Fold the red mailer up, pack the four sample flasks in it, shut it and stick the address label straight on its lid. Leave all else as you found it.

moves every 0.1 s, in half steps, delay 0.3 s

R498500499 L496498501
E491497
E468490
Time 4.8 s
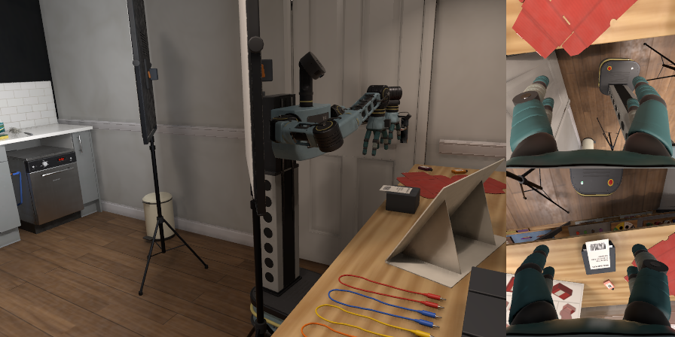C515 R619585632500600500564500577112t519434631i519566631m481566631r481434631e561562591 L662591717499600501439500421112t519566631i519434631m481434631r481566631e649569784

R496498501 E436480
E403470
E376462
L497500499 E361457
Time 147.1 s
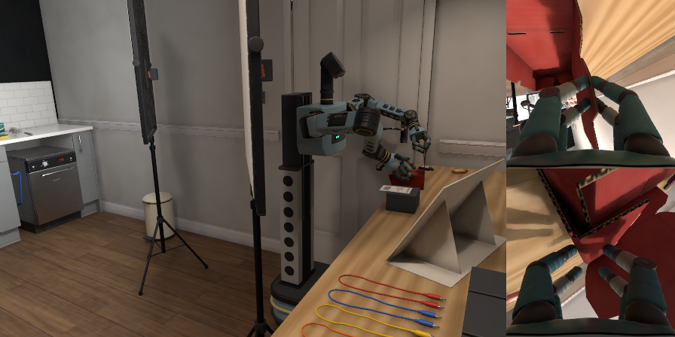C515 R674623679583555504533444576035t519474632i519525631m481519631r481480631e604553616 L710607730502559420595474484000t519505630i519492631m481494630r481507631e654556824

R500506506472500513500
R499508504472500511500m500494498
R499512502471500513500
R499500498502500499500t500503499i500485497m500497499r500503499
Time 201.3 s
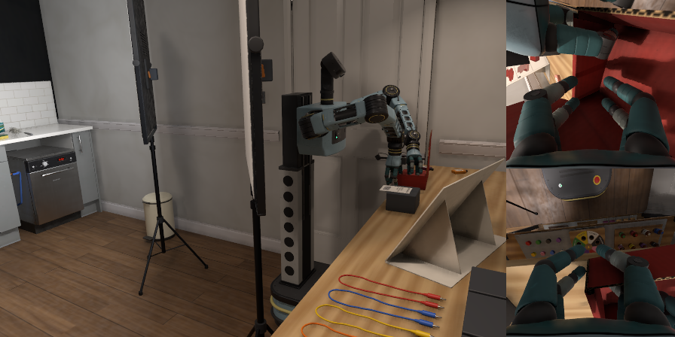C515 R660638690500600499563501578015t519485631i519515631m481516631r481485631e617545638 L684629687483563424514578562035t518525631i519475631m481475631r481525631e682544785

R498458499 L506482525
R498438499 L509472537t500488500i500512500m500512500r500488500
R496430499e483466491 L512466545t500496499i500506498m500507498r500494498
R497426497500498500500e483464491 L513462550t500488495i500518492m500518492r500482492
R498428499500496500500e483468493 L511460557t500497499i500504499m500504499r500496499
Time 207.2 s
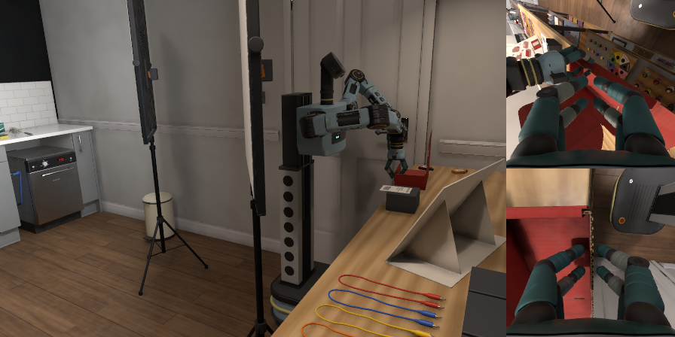C515 R666634704503600499412503547013t519486631i519515631m481515631r481485631e622554645 L676608738483564425513577563007t518512631i519489631m481489631r481511631e641522815

Rt500505500i500495500m500495500r500505500
Rt500505500i500495500m500495500r500505500
Rt500505498i500493497m500493497r500507497
Rt500515491i500478487m500478487r500521487
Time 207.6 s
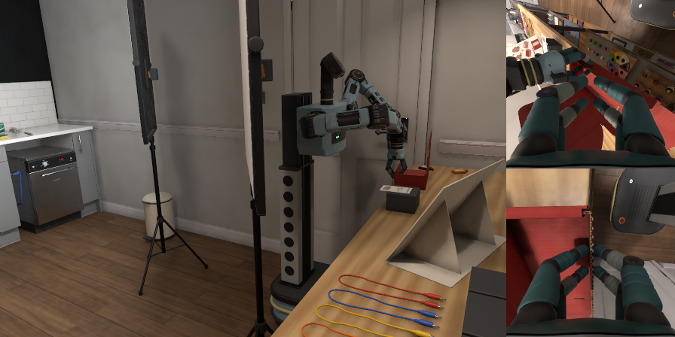C515 R666634704503600499412503547001t519492631i519510631m481510631r481491631e622554645 L676608738483564425513577563007t518512631i519489631m481489631r481511631e641522815

Rt500523484i500466475m500466475r500533476
Rt500525482i500463471m500463471r500535472
Rt500525484r500534473
Rt500524484
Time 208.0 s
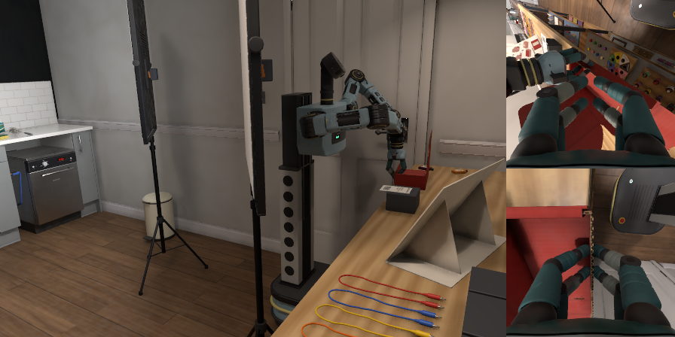C515 R666634704503600499412503547000t519494631i519507631m481507631r481494630e622554645 L676608738483564425513577563007t518512631i519489631m481489631r481511631e641522815

hold
R497498497
R496498489500496500500
R498498480500492500500
R499498471500488500500
R500498465500486500500 L493502498
R498500459500484500500 L484506495
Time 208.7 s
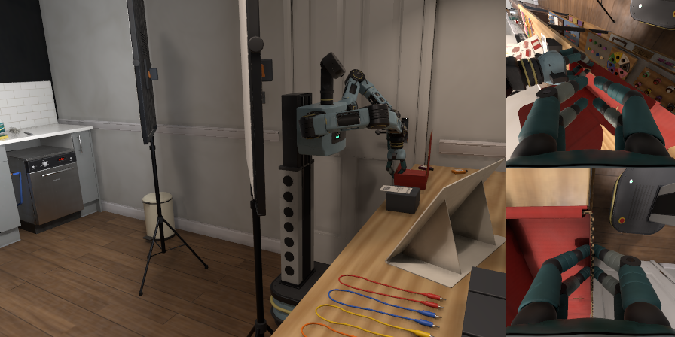C515 R666634704503600499412503547000t519495630i519507630m481507631r481495630e622554645 L676608738483564425513577563007t518512631i519489631m481489631r481511631e641522815

R499500454500484500500 L477512492502502499500
R498500453498484499500 L469518488
R500498452498482499500 L466522485504502499500
R500498452500482500500 L466526483
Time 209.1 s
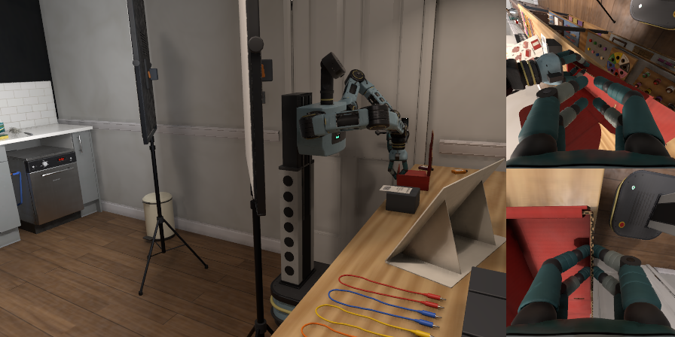C515 R666634698503600500408503540000t519495630i519507630m481507631r481495630e620554641 L675609738483564425513577563007t518512631i519489631m481489631r481511631e641522815

R498500453500482500500e485496471 L466528483504502499500
R498500453500482500500e485494471 L468530483
R498500453500482500500 L468532483504502499500
R499498454500482500500 L472534483504502499500
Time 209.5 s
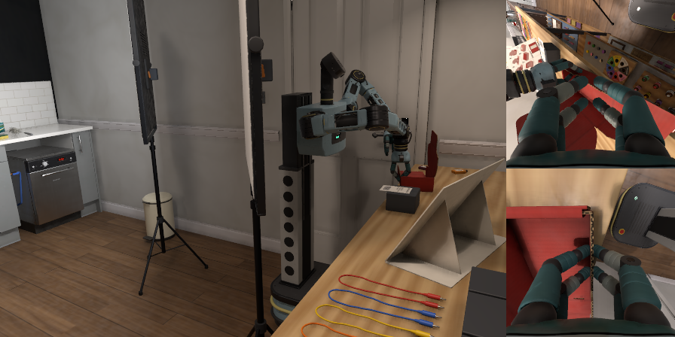C515 R666634689503600500404503529000t519495630i519507631m481507631r481495630e617554633 L670613735483565426514576564007t518512631i519489631m481489631r481511631e643523815

R497500457500484500500 L474538483504504501500
R498498461498484501500 L478538482
R497498463498486501500 L479540479504502499500
R497496470499488498500 L481540479
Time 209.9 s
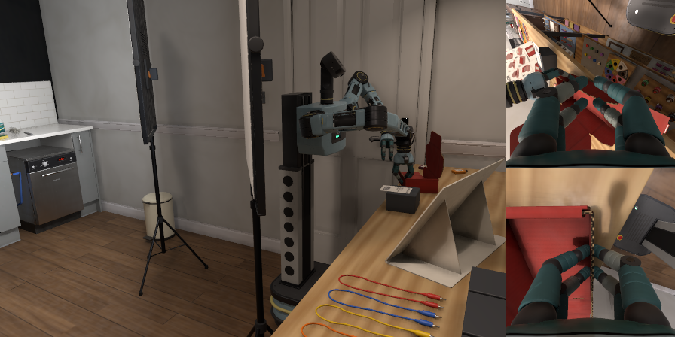C515 R666634682503600500402503520000t519495630i519507631m481507631r481495630e615553630 L666618733482566427515575565007t518512631i519489631m481489631r481511631e647525815

R497496476499492498500 L483538478
L485536479
L490536480
L494536481
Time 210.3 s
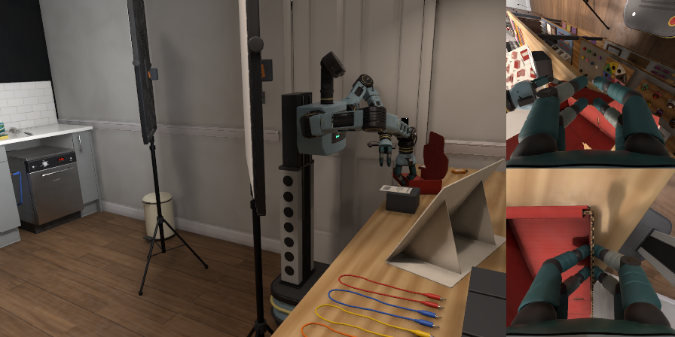C515 R666634676503600500401503511000t519495630i519507631m481507631r481495630e612554626 L662625729481568429516574566007t518512631i519489631m481489631r481511631e654530815

L497532482
L498528486
L499520490
L498512494
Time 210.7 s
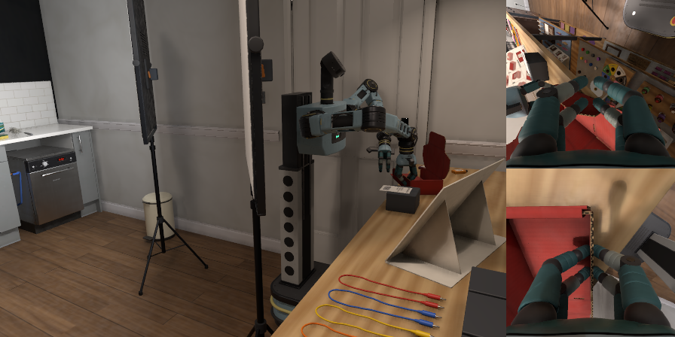C515 R666634674503600500400503509000t519495630i519507631m481507631r481495630e611554625 L661632726481568429517573566007t518512631i519489631m481489631r481511631e660537814

Rt500523485i500464471m500464471r500534474 L497504497
hold
hold
hold
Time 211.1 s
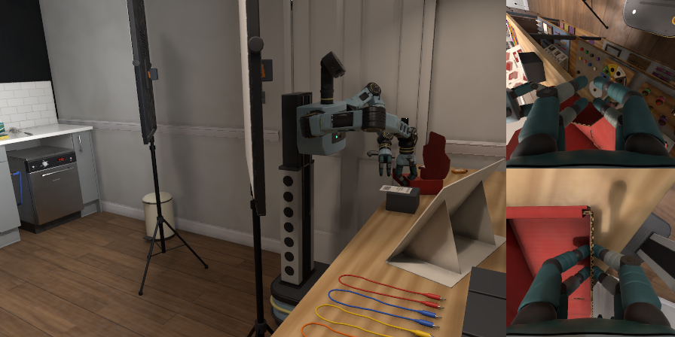C515 R666634674503600500400503509000t519495630i519507631m481507631r481495630e611554625 L661636724481568429517573566007t518512631i519489631m481489631r481511631e664542813

L506498500
L515498502
L522498504
L528498502
L530498497500498500500
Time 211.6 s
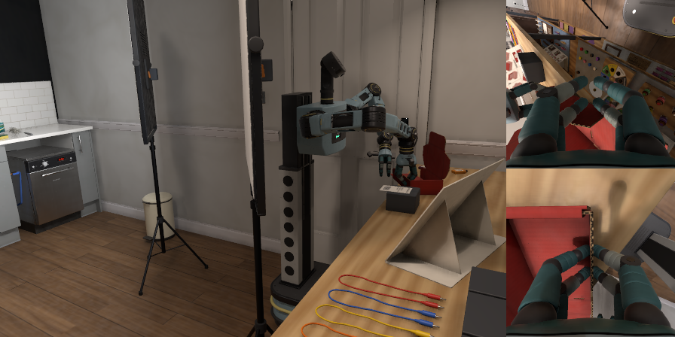C515 R666634675503600500401503509000t519494630i519507630m481507630r481494630e611554625 L661636724481568429517573566007t518512631i519489631m481489631r481511631e664542813

L533498492
L531498486500496500500
L532498482
R498500499500498500500 L530498476499494498500
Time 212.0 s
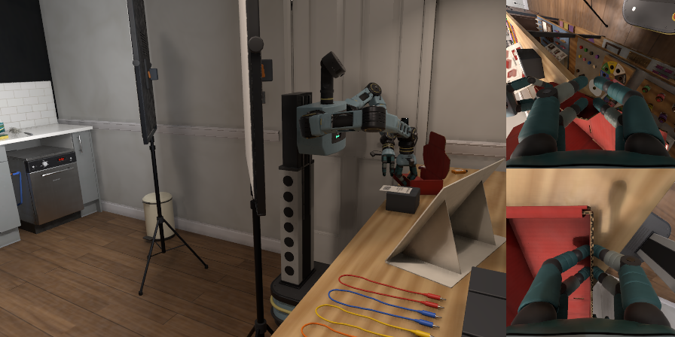C515 R666634675503600500401503509000t519495630i519507630m481507630r481494630e611554625 L666636724481568429516573566007t518512631i519489631m481488631r481511631e664542812

L531500472499494498500
L530500470500492500500
L530500468500492500500
L527498467m500499501
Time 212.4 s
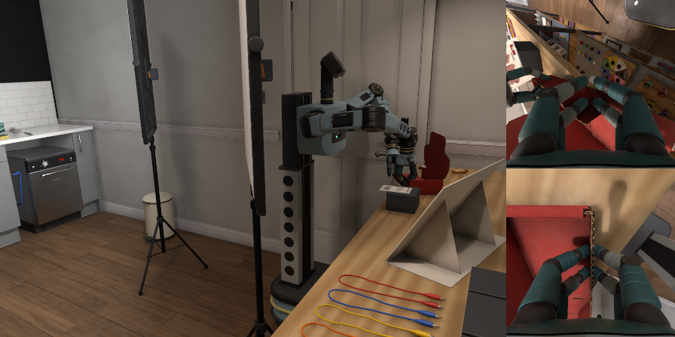C515 R666634674503600500401503510000t519495630i519507630m481506630r481494630e612554625 L671636721482568429515573566007t518512631i519489631m481489631r481511631e667543810

L524498463500494500500m500498501
L520498463
L518498463
L517498466499498498500m500498501
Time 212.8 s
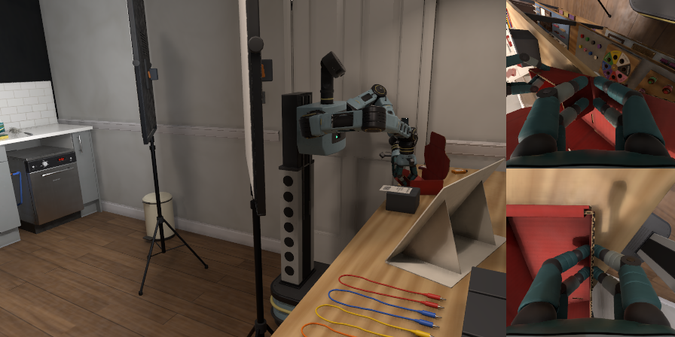C515 R666634674503600500401503510000t519495630i519507630m481506630r481494630e611554625 L677636715485568428512573567007t518512631i519489631m481490631r481511631e671544805

R496498501 L513498469i500495502m500499500
L510498472i500493503
L506498477i500493503
Rt500523486i500463470 L502498485i500493502m500501500
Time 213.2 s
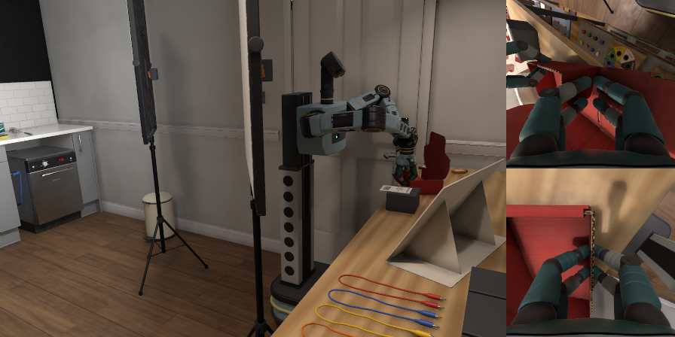C515 R666634674503600500400503509000t519495630i519507630m481506630r481494630e611554625 L681636710486568428511573567002t518512631i519494629m481488631r481511631e674545802

L500498494
L504498511500496500500
L509498529500494500500i500497501
L514498546500492500500
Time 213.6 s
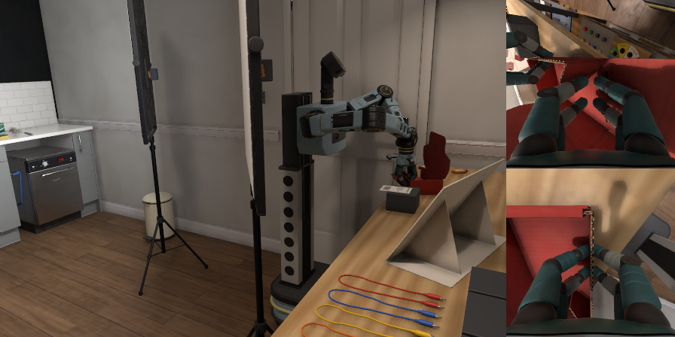C515 R666634674503600500400503509000t519495630i519507630m481506630r481494630e611554625 L682636706487568428511573567007t518512631i519489631m481488631r481511631e676545798

L516498554500492500500
L518498557500492500500i500500501
L518500559500492500500i500501500
L523498560502492499500i500503499
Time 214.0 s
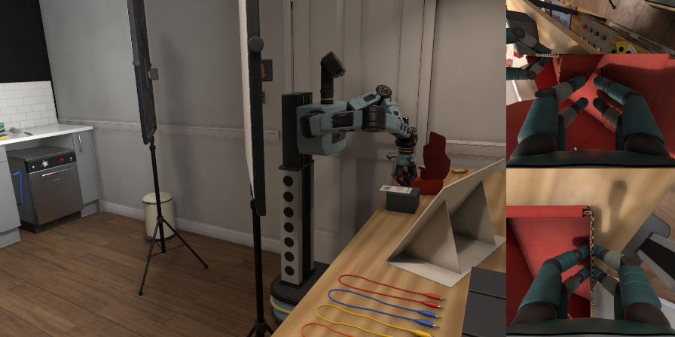C515 R666634674503600500400503509000t519494630i519507630m481506630r481494630e611554625 L684636710489568428509573567010t518512631i519486632m481489631r481511631e674545801

L528498563502492499500
L532494563502492499500
L537494560500492500500
L544494549
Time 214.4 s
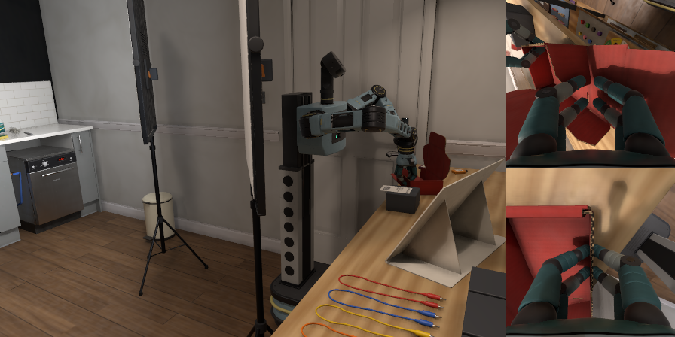C515 R666634674503600500400503509000t519494630i519507630m481506630r481494630e611554625 L688636720492568427506574567009t518512631i519486632m481489631r481511631e669545809

L555496536e496512507
L565498520
L569500506
L570500495
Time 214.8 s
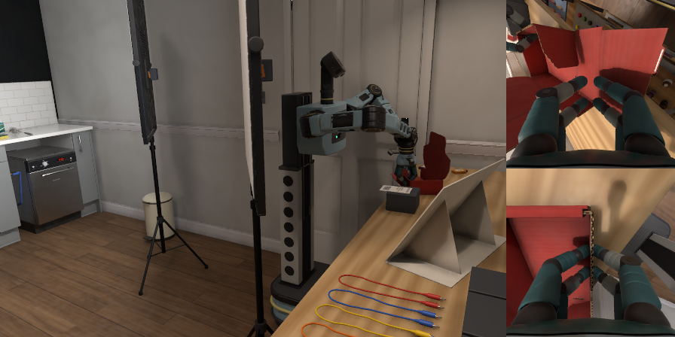C515 R666634674503600500400503509000t519494630i519507630m481506630r481494630e611554625 L694635729495568427503574568008t518512631i519488631m481489631r481511631e665544813

L567498488
L559498480
L546500473
L526502463
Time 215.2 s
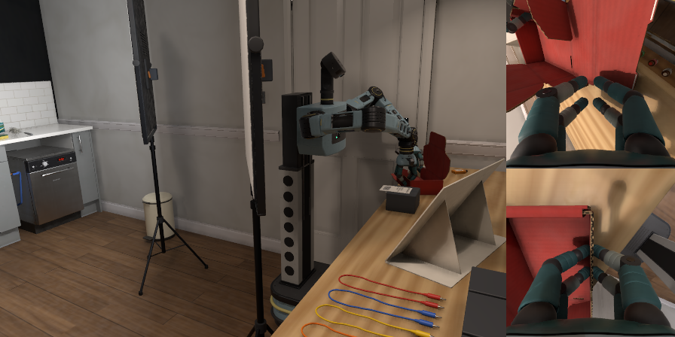C515 R666634674503600500400503509000t519494630i519507630m481506630r481494630e611554625 L706635731495568427503573568008t518512631i519488631m481489631r481511631e667547811

L510504457
L500502465
hold
hold
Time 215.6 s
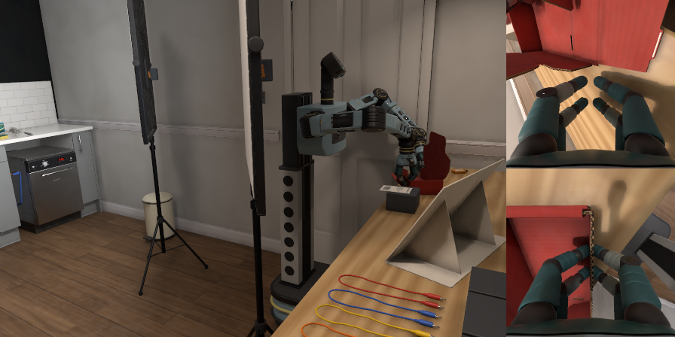C515 R666634674503600500400503509000t519494630i519507630m481506630r481494630e611554625 L715636727495568427503573568008t518512631i519488631m481489631r481511631e673549806

hold
hold
hold
hold
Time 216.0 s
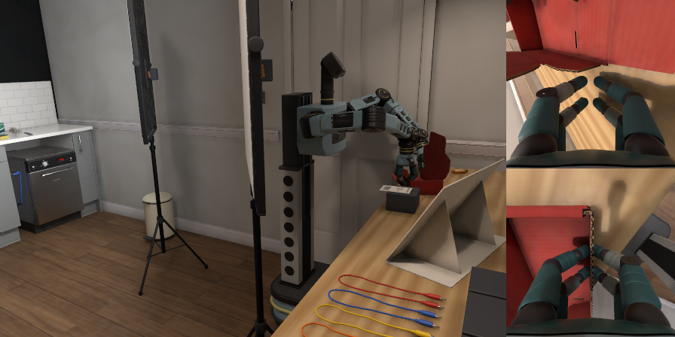C515 R666634674503600500400503509000t519494630i519507630m481506630r481494630e611554625 L715636723495568427503573568008t518512631i519488631m481489631r481511631e675550803

L498496501
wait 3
L490498501
L482498501
L475498499
Rt500522487i500463469 L470496499
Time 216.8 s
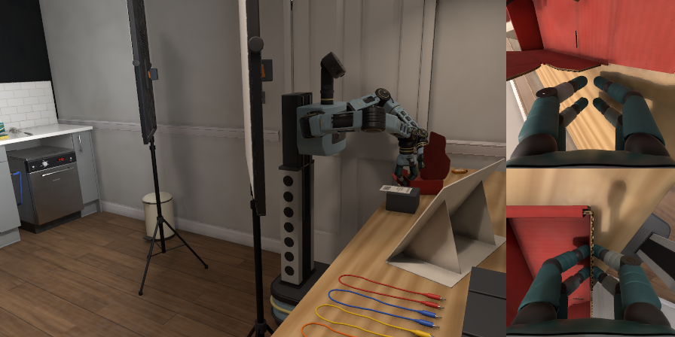C515 R666634674503600500400503509000t519494630i519507630m481506630r481494630e611554625 L715636723495568427503573568008t518512631i519488631m481489631r481511631e675549803

L465498496
L463498495
L460498493
L458498492
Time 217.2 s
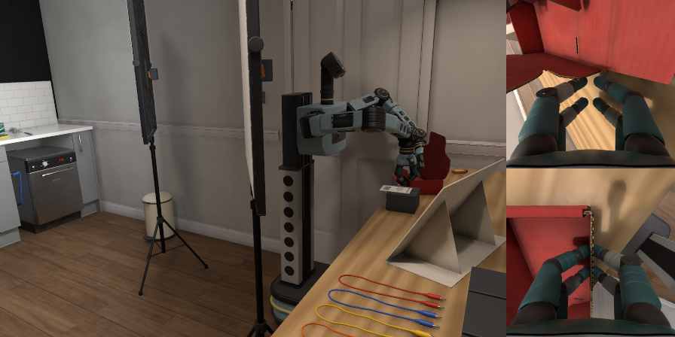C515 R666634674503600500400503509000t519494630i519507630m481506630r481494630e611554625 L712636723496568427503573568008t518512631i519488631m481489631r481511631e673549805

L457498490
L457498488
L461498483
L465498475
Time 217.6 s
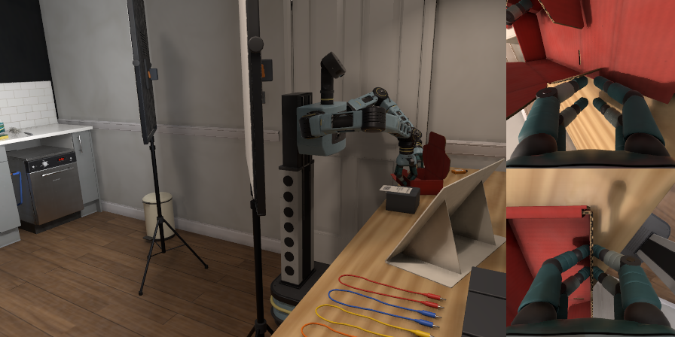C515 R666634674503600500400503509000t519494630i519506630m481506630r481494630e611554625 L706636722496568427503573568007t518512631i519489631m481489631r481511631e672548806

L468500470
L469498468
L476498468
L480496468
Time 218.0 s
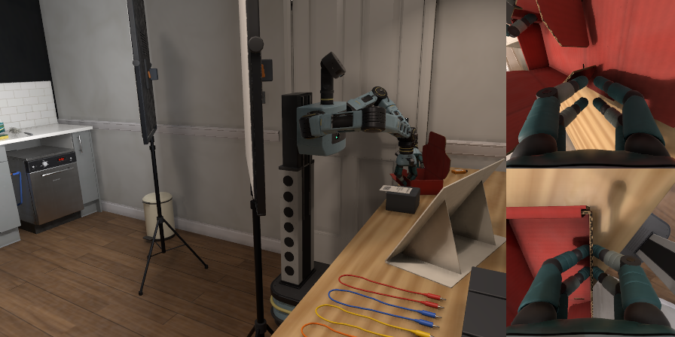C515 R666634674503600500400503509000t519494630i519506630m481506630r481494630e611554625 L699636719496568427503573568007t518512631i519489631m481489631r481511631e672547806

L486498469
L491498469
L494498473m500499500
L494498475
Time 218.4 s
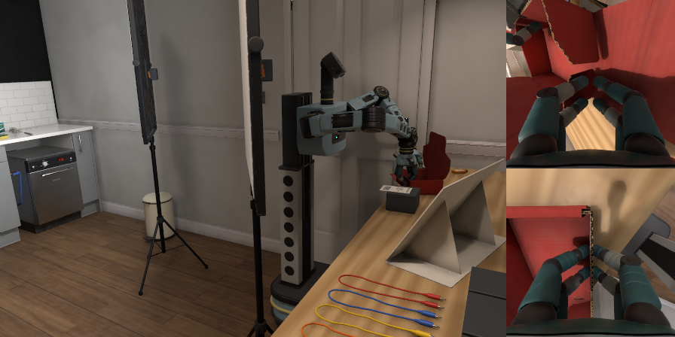C515 R666634674503600500400503509000t519494630i519506630m481506630r481494630e611554625 L696636714495568427503573568006t518512631i519489631m481489631r481511631e673546804

L497498482m500496501
L498498492m500495501
L499498509m500494502
L499498523m500494502
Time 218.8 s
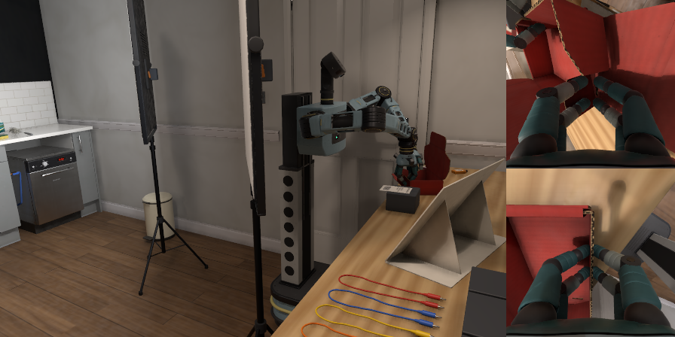C515 R666634674503600500401503509000t519494630i519507630m481506630r481494630e611554625 L695636710495568427503573568007t518512631i519489631m481492630r481511631e675546801

L499500538m500494502
L499500546
L497500551
L493500552m500499500
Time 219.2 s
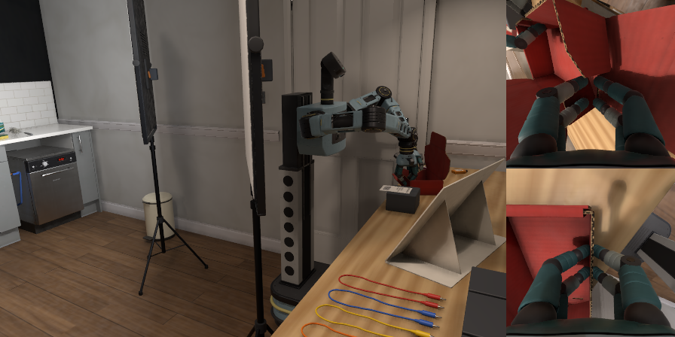C515 R666634674503600500401503510000t519494630i519507630m481506630r481494630e611554625 L695636710495568427503573568007t518512631i519489631m481489631r481511631e675546801

L489500547m500502499
L489500541m500503499
L491500526
hold
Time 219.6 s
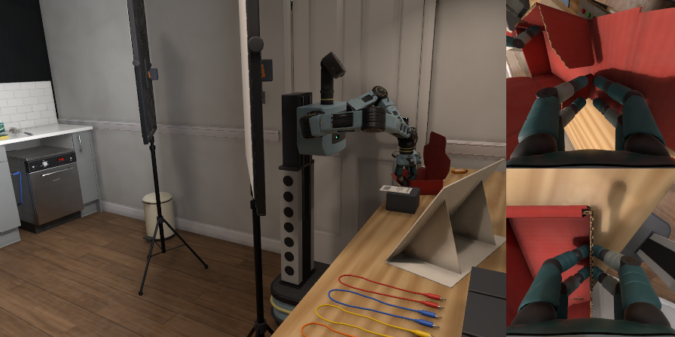C515 R666634674503600500400503509000t519494630i519506630m481506630r481494630e611554625 L695636719495568427503574568007t518512631i519489631m481485632r481511631e669546809

hold
hold
hold
L493498496
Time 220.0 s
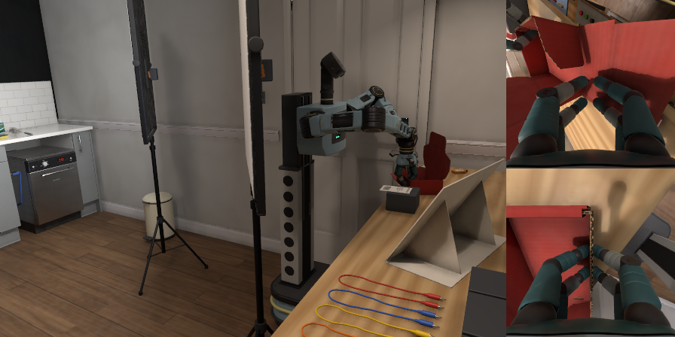C515 R666634674503600500400503509000t519494630i519506630m481506630r481494630e611554625 L694636723495568427503573568007t518512631i519489631m481488631r481511631e668546811

L486496490
L482496482
L478496477
L479498473
L481498470
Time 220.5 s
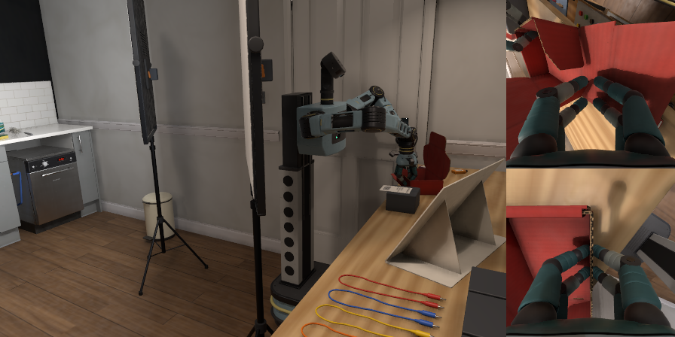C515 R666634674503600500400503509000t519494630i519506630m481506630r481494630e611554625 L694636723495568427503573568007t518512631i519489631m481488631r481511631e668546810

L483496465
L486496460
L489496457
L491498457
